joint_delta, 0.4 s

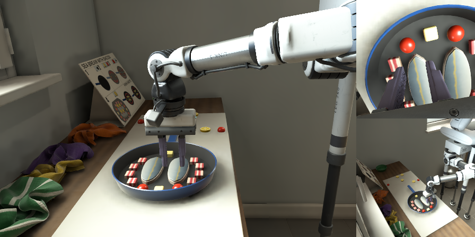R joints -84 105 95 116 79 79 -120, 635 199 84, 0 0 -100, 100 1 0, 30. Torso joints 580. Base. Camera 538 806 391, 12 -94 -31, -99 -11 -6

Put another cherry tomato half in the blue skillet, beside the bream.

R644518473484470522392500 B500500500
